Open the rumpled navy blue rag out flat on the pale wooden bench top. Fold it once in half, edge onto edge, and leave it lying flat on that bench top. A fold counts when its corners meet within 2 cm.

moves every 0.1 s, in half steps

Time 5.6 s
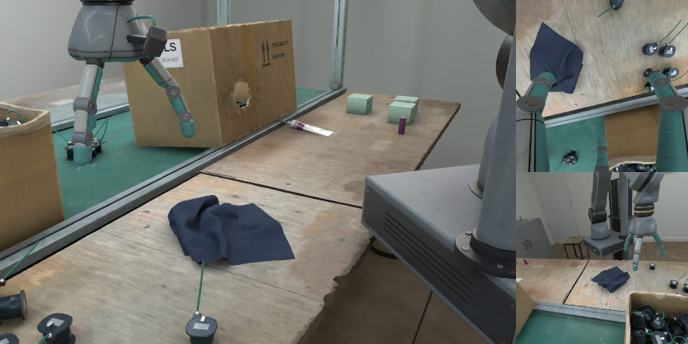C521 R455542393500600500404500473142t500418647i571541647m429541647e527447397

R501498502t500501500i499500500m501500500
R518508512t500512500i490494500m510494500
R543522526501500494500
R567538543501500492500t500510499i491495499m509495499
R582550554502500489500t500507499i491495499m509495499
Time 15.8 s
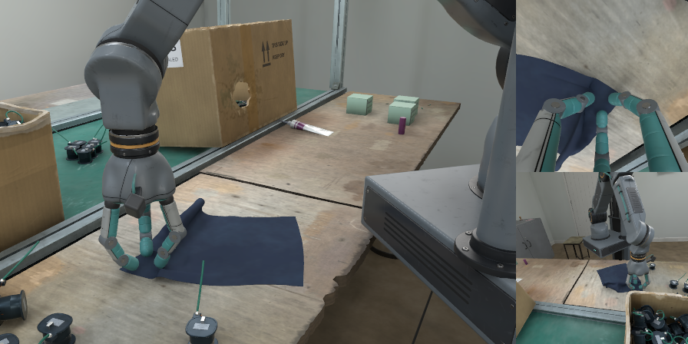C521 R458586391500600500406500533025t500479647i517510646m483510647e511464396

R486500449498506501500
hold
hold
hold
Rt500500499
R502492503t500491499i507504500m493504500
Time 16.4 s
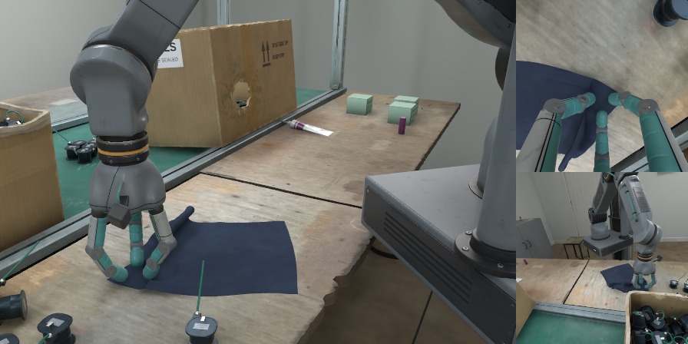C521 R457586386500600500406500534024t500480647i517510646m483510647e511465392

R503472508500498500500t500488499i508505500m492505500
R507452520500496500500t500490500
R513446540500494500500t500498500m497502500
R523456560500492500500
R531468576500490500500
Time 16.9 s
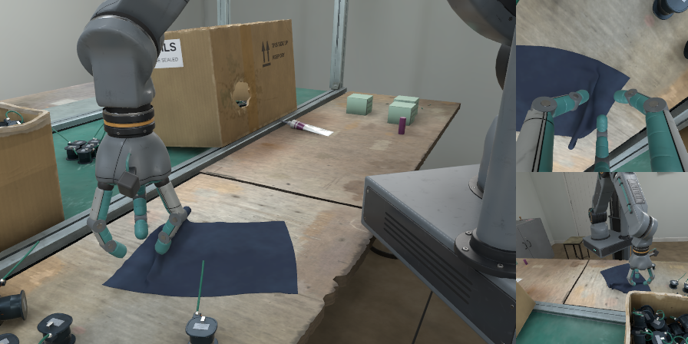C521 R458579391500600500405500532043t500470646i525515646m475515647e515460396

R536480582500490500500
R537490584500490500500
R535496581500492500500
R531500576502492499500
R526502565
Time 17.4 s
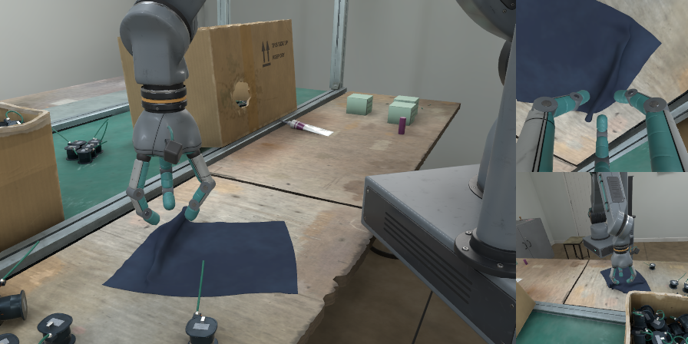C521 R466576408500600499403500525042t500471646i525515646m475515647e519455406

R519502541502496499500
hold
R503498505
hold
hold
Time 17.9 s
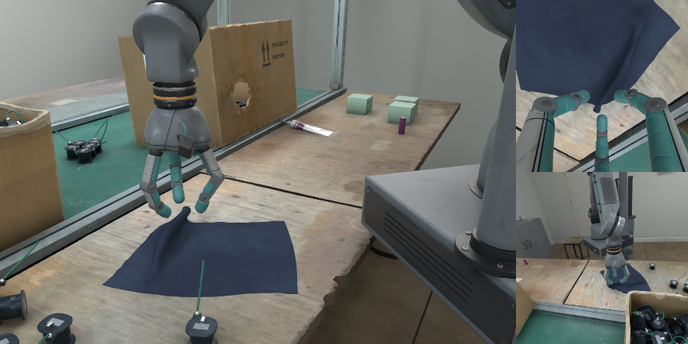C521 R468576415500600500403500523042t500471646i525515646m475515647e520454409

R497508500i499499500m501499500
R495518496500500503500t500507498i490494496m510494496
R493526497t500502500i499499500m501499500
R496528498t500509497i489493495m512493495
R499530498t500497501i503502501m497501501
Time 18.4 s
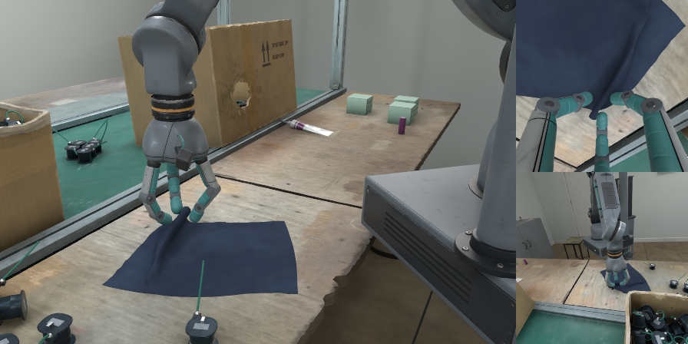C521 R467581414499600500403499523026t500477644i517510644m483510644e518457409

R502528499t500498502i504502502m496502502
R503518500m493504503
Rt500499501
hold
hold
Rt500505500i496498500m504498500
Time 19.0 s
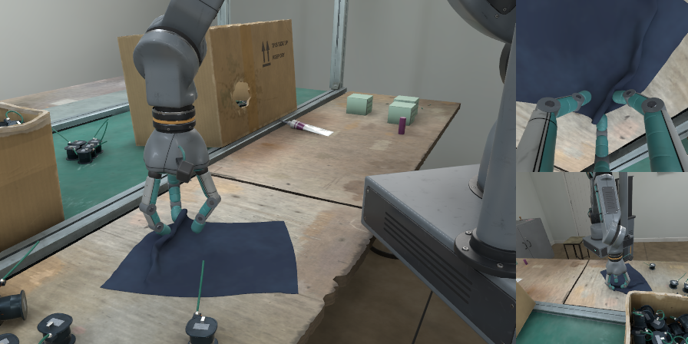C521 R467584414499600500403499523037t500473647i523513646m477513647e516459409

hold
Rt500505500i496498500m504498500
Rt500505500i496498500m504498500
Rt500505500i496498500m504498500
Rt500505500i496498500m504498500
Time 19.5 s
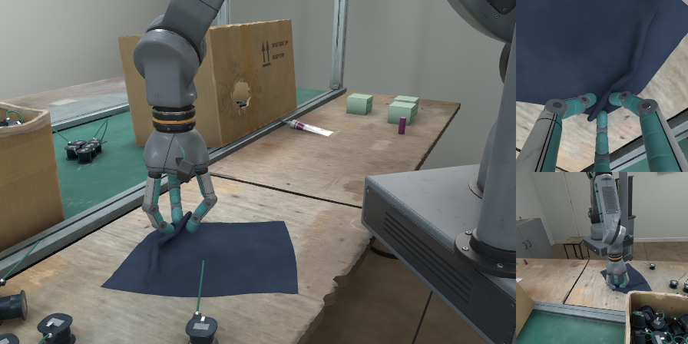C521 R467584414499600500403499523024t500481647i517510647m482510647e516459409

Rt500505500i496498500m504497500
Rt500505500i496497500m504497500
Rt500505500i496497500m505497500
Rt500505500i496497500m505498500
Rt500505500i495498500m505498500
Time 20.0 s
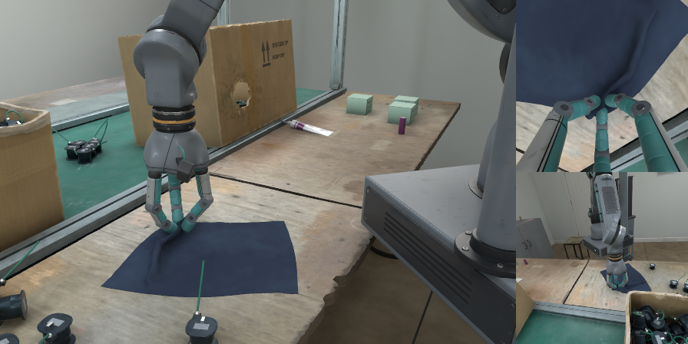C521 R467584414499600500403499523008t500490647i511506647m489506647e516459409

Rt500505500i495498500m505497500
Rt500506500i495497500m505497500
Rt500506499i495497499m505497499
Rt500508499i494496499m507496499
Rt500503498i495496498m504498498
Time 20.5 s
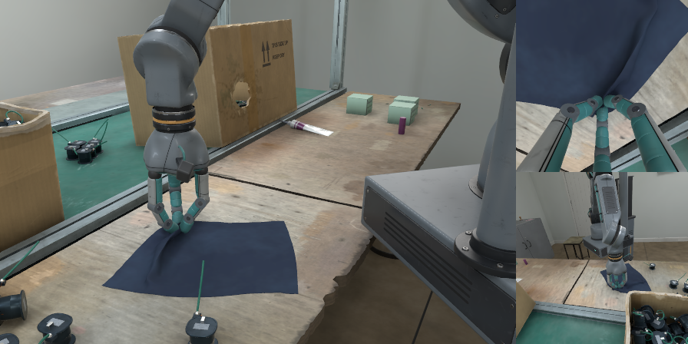C521 R467584414499600500403499523003t500493649i509506649m491505649e516459409

Rt500510495i490493494m510494494
Rt500516492i483489490m517489489
Rt500520490i479487486m522487486
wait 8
R497480502502500499500
R491460504500498497500
R481446508
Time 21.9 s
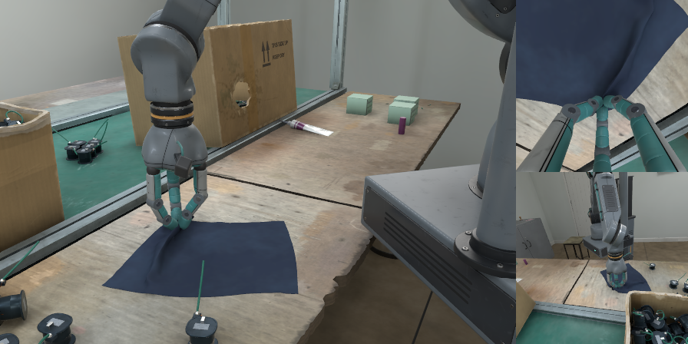C521 R466581415500600500403500523002t500493649i508506649m492505649e517458409

R474446511500494500500
R466452514500490500500
R466460514500488500500
R475474510
R489486505500496500500
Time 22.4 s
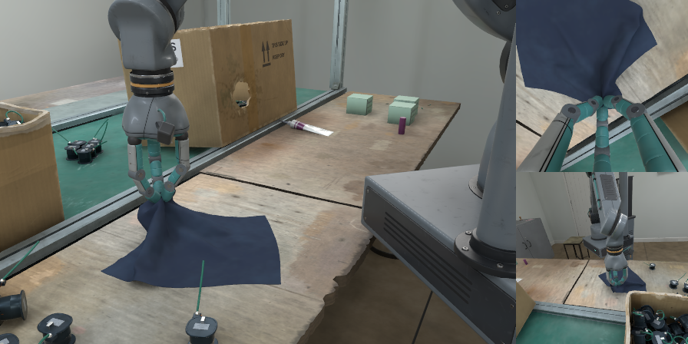C521 R460572417500600500401500516002t500493649i508506649m492505649e518456410

hold
hold
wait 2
R509510496
R520522491
R532530487
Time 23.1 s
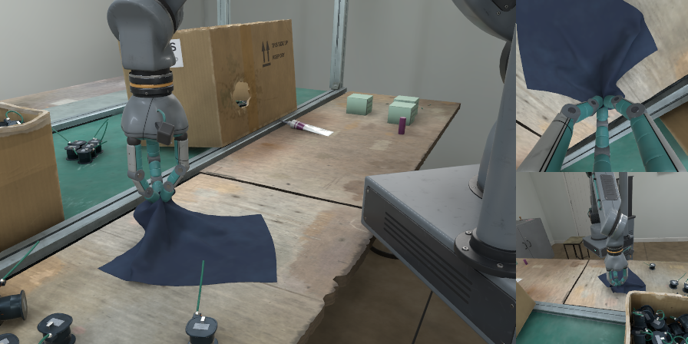C521 R461573417500600500401500516002t500493649i508506649m492505649e518457409

R537530486
R540532487
R538534485
R534534486
R529532489
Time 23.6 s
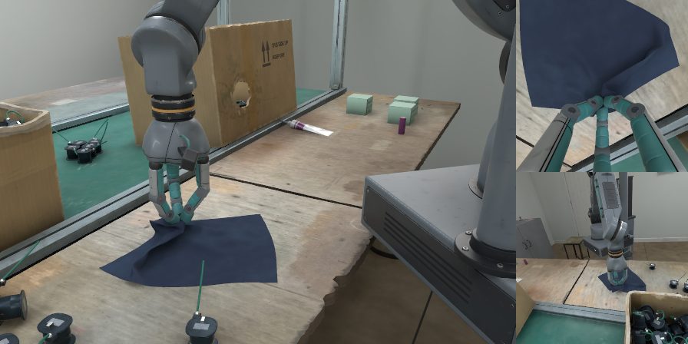C521 R468581413500600500401500516002t500493649i508506649m492505649e518457408

R520522493
hold
hold
hold
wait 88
R489496505498492501500
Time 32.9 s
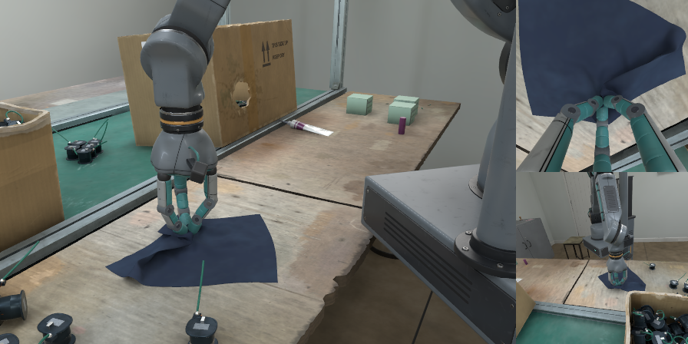C521 R471584413500600500401500516002t500493649i508506649m492505649e517457408

R475496510498486501500
R463496517498482501500
R459498519500480500500
R456498521501478502500
R456500521501476502500
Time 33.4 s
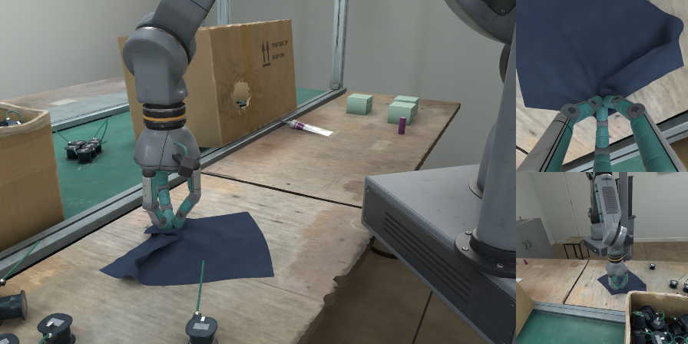C521 R463583416500600500400500503002t500493649i508506649m492505649e514461409

R461502520500476500500
R464502518500478500500
R476502512
hold
hold
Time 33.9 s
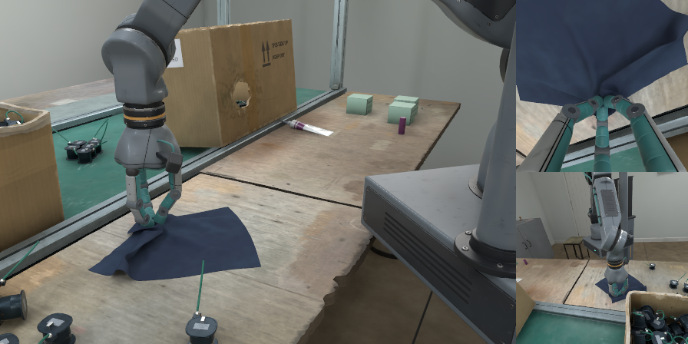C521 R456584419500600500401500490002t500493649i508506649m492505649e511465411

R501498502
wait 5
Rt500512492i485490489m515491489
Rt500498496i498498495m502498495
Rt500488498i508504498m491504498
Rt500486499i510505499m489506499
Rt500488500i511506501m489506501
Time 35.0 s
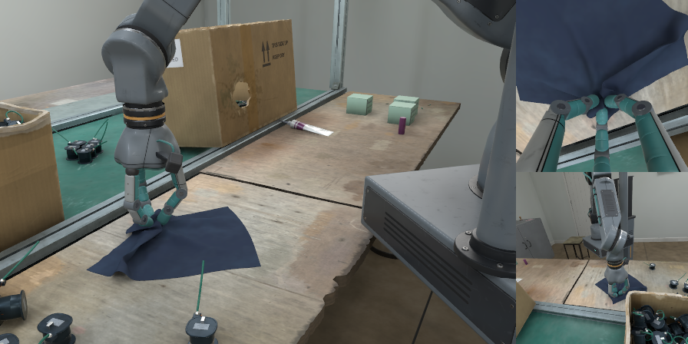C521 R456584419500600500401500490016t500483647i513508646m487508646e511465411

Rt500495500i506503501m495503501
Rt500499500i502501500
hold
Rt500501500
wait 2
R504476499t500489500i510505501m491506500
R510456500500498500500t500483500i515508501m486508500
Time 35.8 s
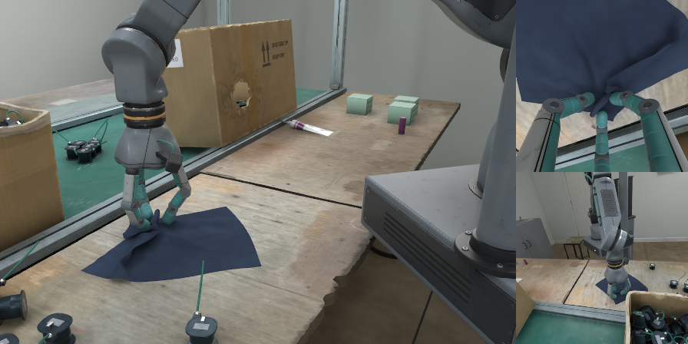C521 R456583419500600500401500490030t500477647i520512646m480512647e512465411

R530450498500492500500i513507500
R552460498500486500500
R571478496500482500500
R581494497500480500500i501501500
R583510496500480500500
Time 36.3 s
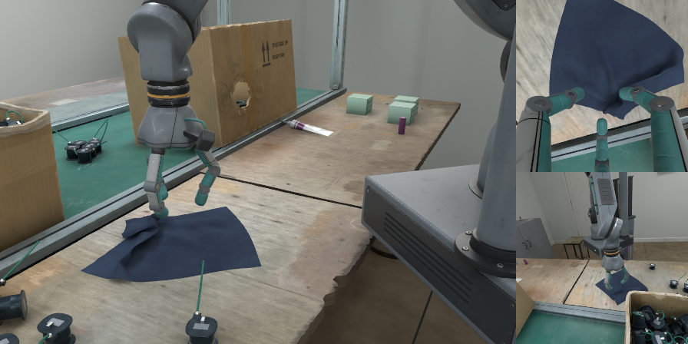C521 R465576418500600500402499481059t500462647i533519647m468518647e520455411

R577520495500482500500
R564532497500486500500
R548538498500488500500
R527530500
hold
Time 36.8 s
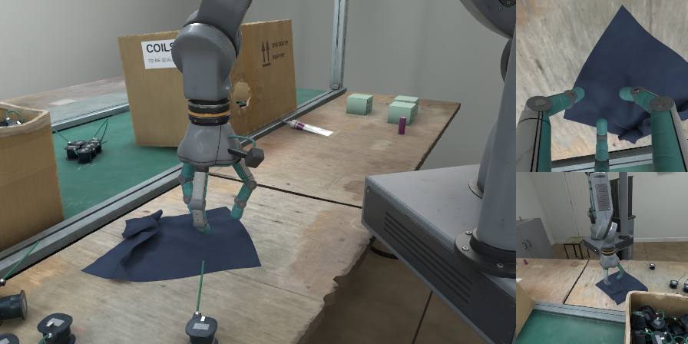C521 R479582418499600500405499470059t500462647i533519647m468519647e521453411

hold
R503500500
hold
hold
R503502500
R503508500
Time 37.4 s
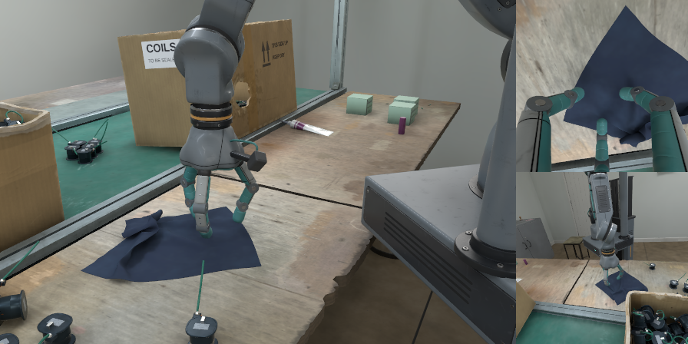C521 R480584418499600500405499469059t500462647i533519647m468519647e521454411

R500512500
R500512500
R500512500
R503512500
R503498500m499501500
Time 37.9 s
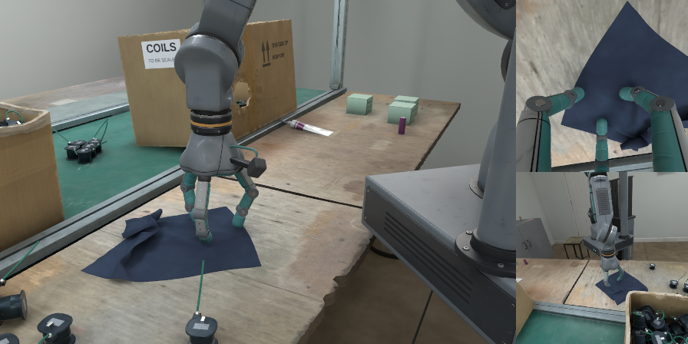C521 R480586418499600500405499469059t500462646i533519646m468518647e520455411

hold
hold
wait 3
R507498500500502500500
R525500494500508497500
R548500488500518497500
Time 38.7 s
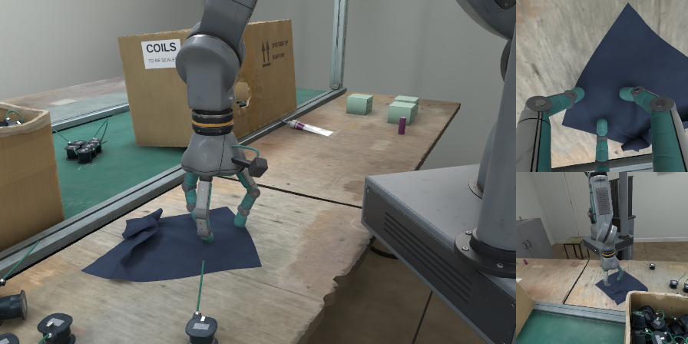C521 R481586417500600500404500470060t500462646i533519647m467519647e520455411

R569500483502524499500
R584500480500526500500
R591500480500524500500
R593500483499522498500i501499500
R588500487499518498500
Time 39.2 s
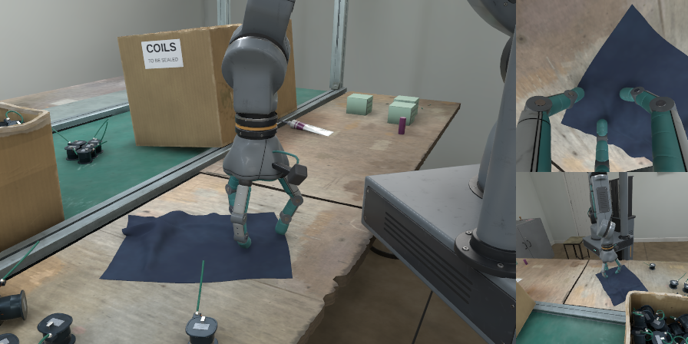C521 R498586413500600500401500488060t500462647i532519646m467519647e525449409

R576500490499514498500
R550500494500510500500m500499500
R526500499
hold
hold
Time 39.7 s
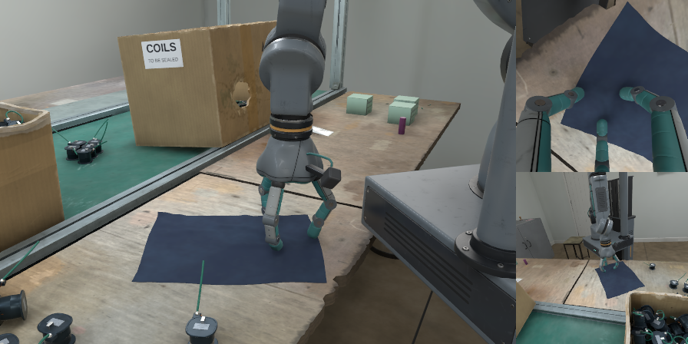C521 R508586412500600500400500495060t500462647i533519646m467519646e528447409

Rm501499500
R501494502t500507500i494496500m506496500
R503474508t500512500i490494500m510494500
R505458518499504498500t500512500i490494500m510494500
R510458539500516500500t500501500i498499500m502499500
R515472556500532500500t500506498i492496497m509495497
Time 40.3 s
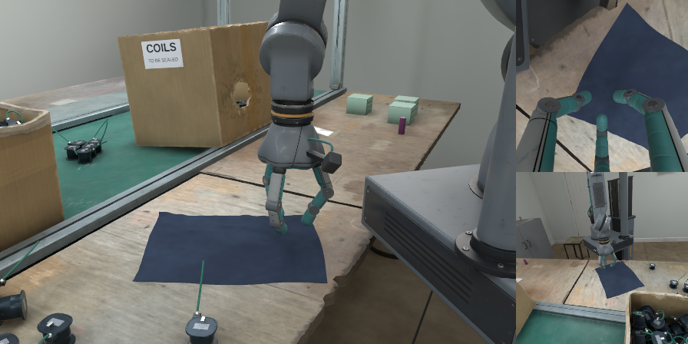C521 R509581415500600500400500498038t500473647i524513647m476514647e533443411

R518484568500542500500t500504500i496498500m504498500
R516492564502544499500t500505498i494497498m506497498
R511496544502530499500t500508497i490494496m509495496
R507498520t500501500i498499500m502499500
R505498507500504500500t500504499i495497498m505497498
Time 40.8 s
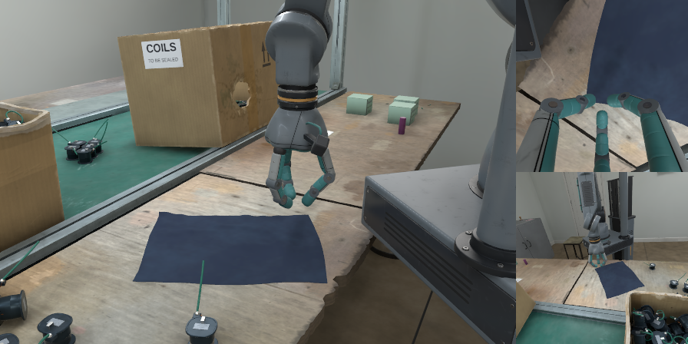C521 R512579426501600500403501523020t500481644i515509643m485509643e537442418

Rt500497502i502501502m498501502
Rt500497502i505503503m495503503
Rt500496502
R502502499
R502512499
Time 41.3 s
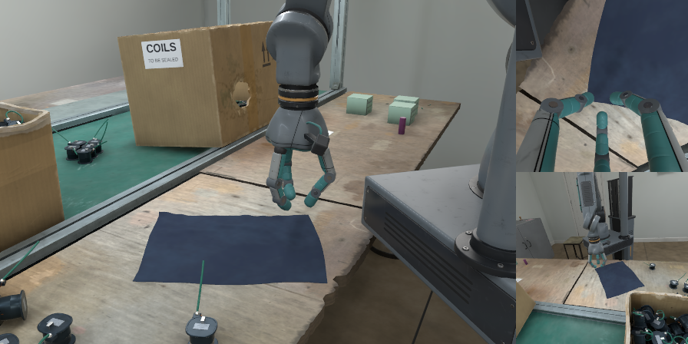C521 R512579426501600500403501524029t500477646i520511647m481511647e537442418

R503522500501502502500
R504528502
R504528502
R503520500
hold
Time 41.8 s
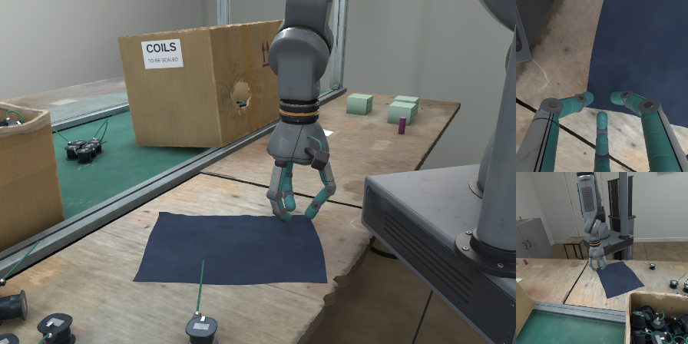C521 R512584426500600500403500525030t500477646i520511647m480512647e532446419

hold
hold
hold
R503504500
R501508502
R501512502
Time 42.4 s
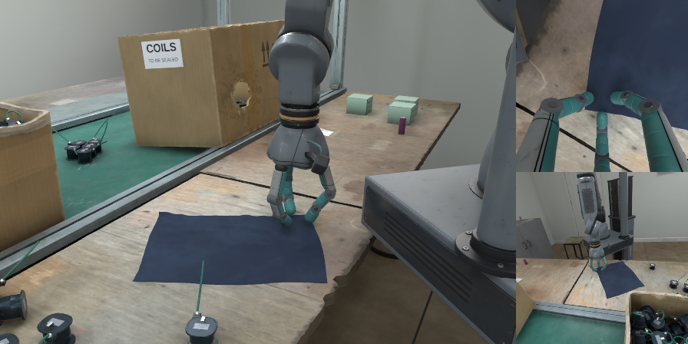C521 R512586426500600500403500524030t500477646i520511647m480512647e531447420

R501512502
R503498500
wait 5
Rt500503500i497498500m503498500
Rt500505500i495497500m505497500
hold
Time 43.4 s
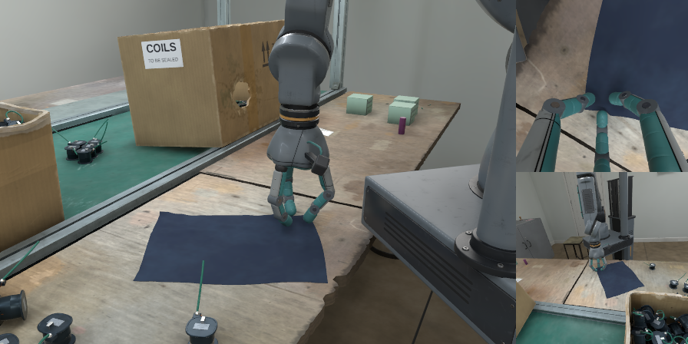C521 R512586426500600500403500524023t500481646i517510647m483510647e531447420

Rt500505500i495497500m505497500
R501500502t500505500i495497500m505497500
R501502502t500505500i495497500m505497500
Rt500505500i495497500m505497500
R502502499t500505500i495497500m505497500
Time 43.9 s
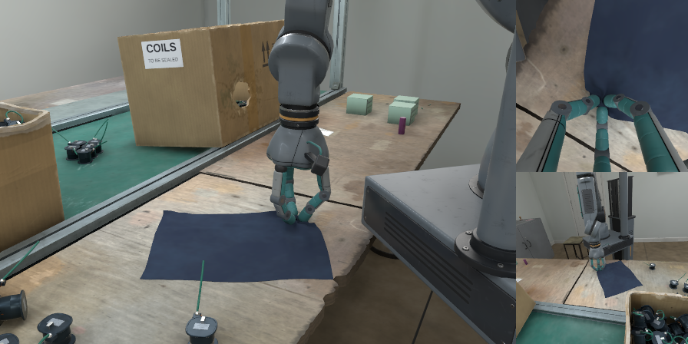C521 R512586426500600500403500524009t500487646i511506647m490506647e531447420

Rt500505500i495497500m505497500
Rt500505500i495497500m505497500
Rt500505500i495497500m505497500
R503504500t500506499i498499499m501500499
Rt500505498i494497497m506497497
R503504500t500510495i487493493m513493493
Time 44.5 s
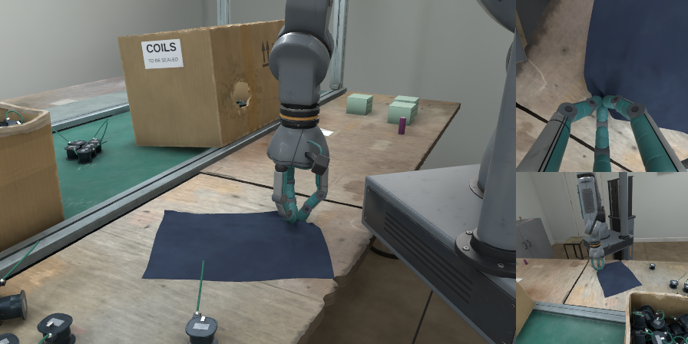C521 R512586426500600501403500524001t500492648i508505648m493504648e531447420

Rt500514492i482489488m519489488
R501502502t500516491i479488486m521488486
hold
Ri480488487
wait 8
R497478495
R491458487498500501500
R478440476498504501500
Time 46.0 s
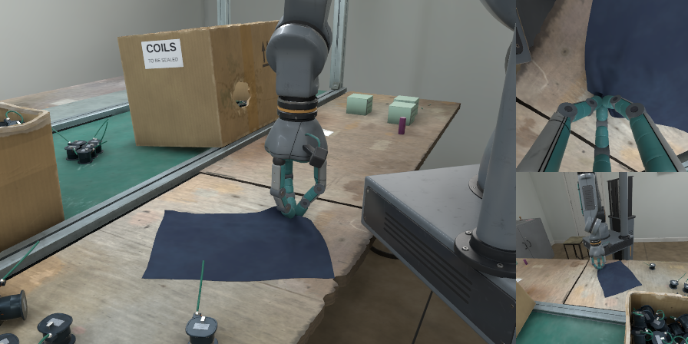C521 R511581425500600500403500525000t500492648i507504648m493504648e533444418

R466438470497512500500
R452440463499526498500
R438446461500540500500
R428456460500556500500
R419466464500570500500
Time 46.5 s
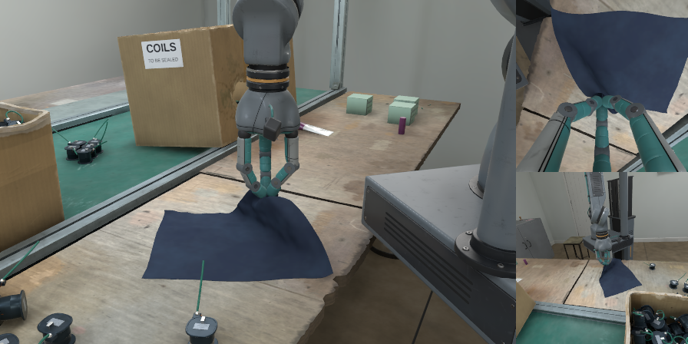C521 R498570417500600500413500550000t500492648i507504648m493504648e539439410

R416478474498582501500
R415490484498588501500
R420502498498590501500
R424510510500590500500
R432520518500588500500
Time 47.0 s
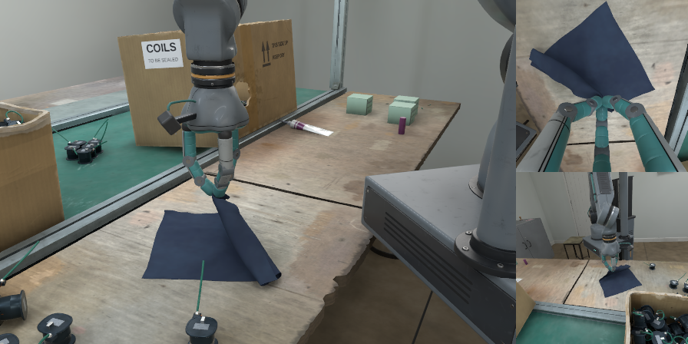C521 R480569415501600500463500593000t500492648i507504648m493504648e531445408

R440530525500586500500
R449544529501582502500
R458554530501576502500
R470562524500558503500
R482560515500540503500
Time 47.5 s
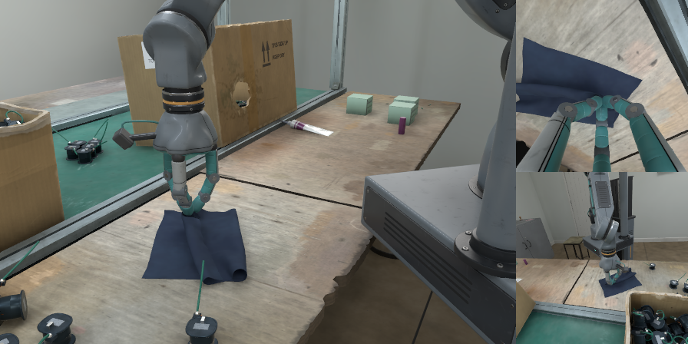C521 R470580420500600500518500598000t500492647i507504648m493504648e520455412

R493542507
R500520503500508500500
R501504502500502500500
hold
hold
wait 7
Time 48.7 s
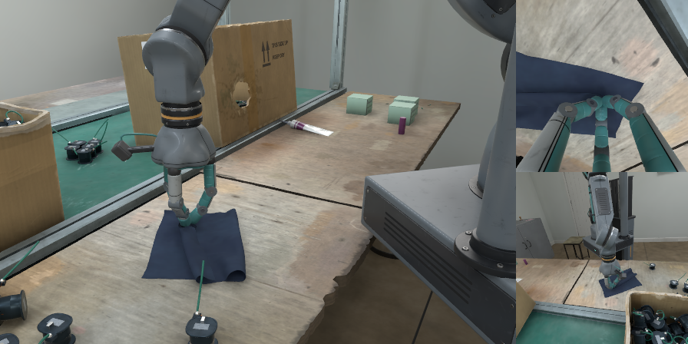C521 R469584421500600500524500597000t500492647i508504648m493503648e516459413

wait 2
Rm520490487
Rt500511493i485492490m515493490
Rt500500497i496499495m503500496
Rt500491499i507505498m492505499
Rt500489500i509506499m490507499
Rt500489501i509506501m490507501
Rt500495501i505503501m495504501
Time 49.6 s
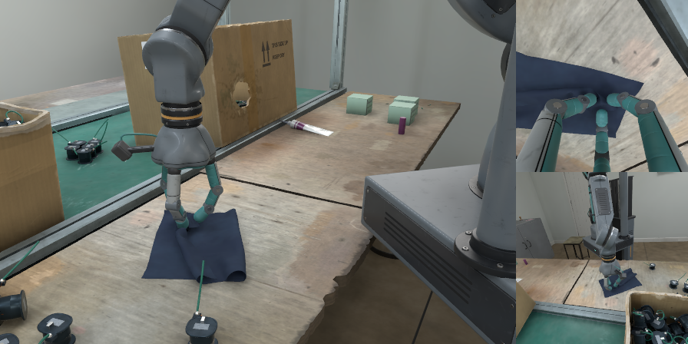C521 R469584421500600500524500597022t500481647i516509646m484509646e516459413

Rt500499500
hold
hold
Rm500499500
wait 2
R503484498
R508472494501500502500
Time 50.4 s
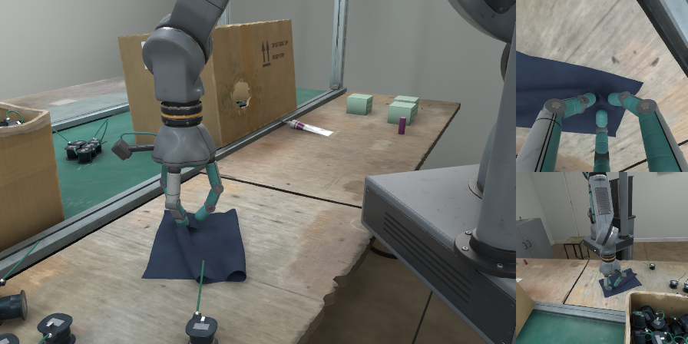C521 R469584421500600500524500597023t500481647i517510647m483509647e517459413

R515466487
R522470479
R526480474
R526488474
R520494483
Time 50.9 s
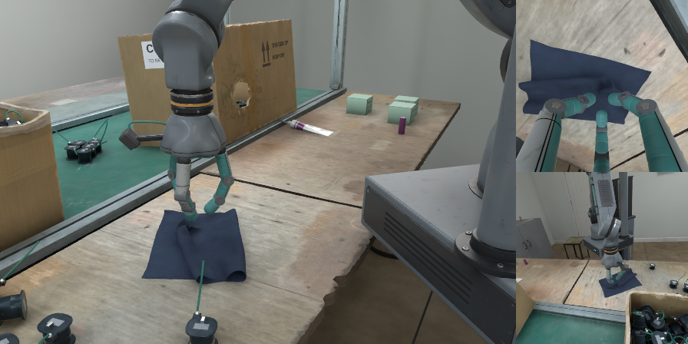C521 R474579416499600500524500597023t500481647i517510647m483509647e521453410

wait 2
R502498499
hold
R503498498t500505500i496498500m505498500
R509500489
R515506480499500498500t500505500i496498500m505498500
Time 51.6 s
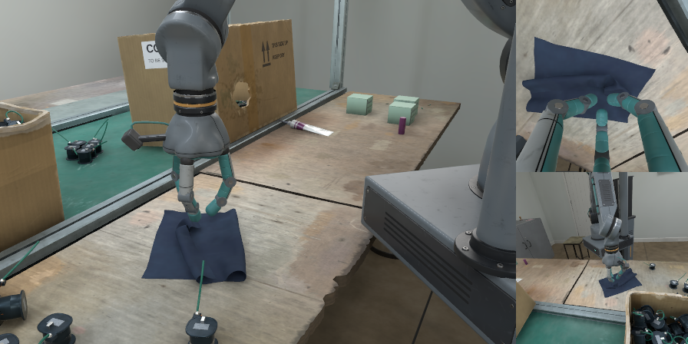C521 R475578415500600500524500597016t500484647i514508647m486508647e522452409

R515518480t500505500i496497500m504497500
R509530489t500502499i497498499m503498499
R493528507t500506497i492495496m508495496
R476520525t500502499i497499498m503498498
R462510539t500506498i493496496m508496496
